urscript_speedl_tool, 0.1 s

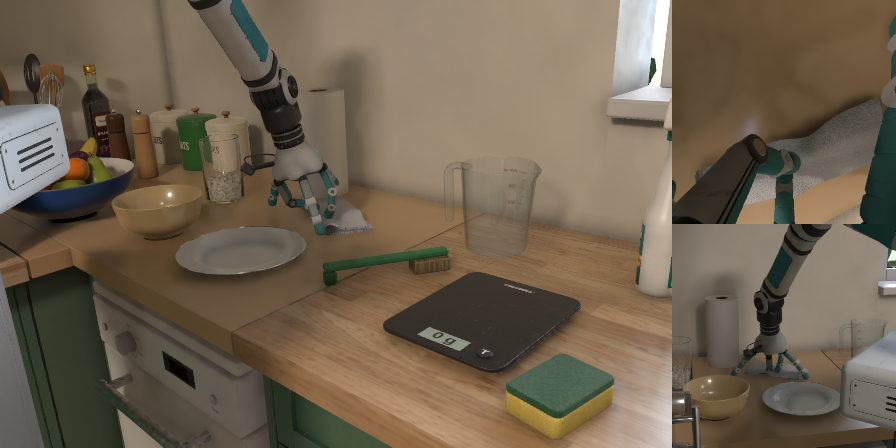R -66 372 1156, 21 97 11, 86 -24 46, 86, tips 0 11 132, 112 -36 129, 67 93 131, -16 23 151, -111 -36 130. Camera 390, -2 32 95, 100 5 0

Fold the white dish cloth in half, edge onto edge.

speedl(in_tool([0.000, 0.000, 0.000, 0.00, 0.00, 0.00]), a=5)
rq_move(145)
set_thumb([0.000, 0.000, 0.000])
set_index([0.000, 0.000, 0.000])
set_middle([0.000, 0.000, 0.000])
set_ring([0.012, -0.019, -0.008])
set_little([0.000, 0.000, 0.000])
